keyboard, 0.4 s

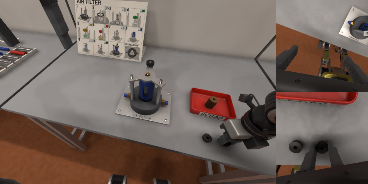R 300 409 126, 0 100 0, 100 0 2, 27. L -204 114 233, 0 100 0, 100 0 -9, 110. Base. Head 5 50. Camera 428, 0 77 64, 100 0 0

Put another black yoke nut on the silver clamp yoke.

R> r8 x13
